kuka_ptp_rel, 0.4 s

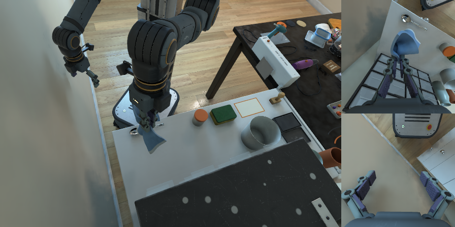R joints -14 -10 82 -10 -68 2, 314 -154 764, 0 0 -100, 0 100 0, 106. L joints 6 3 108 -1 -104 71, 474 246 1016, 15 7 -99, -94 31 -12, 6. Torso joints 912. Camera 655 334 1450, -48 -10 -87, -42 90 13

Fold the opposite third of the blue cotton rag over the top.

R: GRIP(106.0)
L: PTP_REL {A1 0.09, A2 -0.30, A3 0.13, A4 -0.53, A5 -0.50, A6 -0.69}
L: GRIP(7.6)
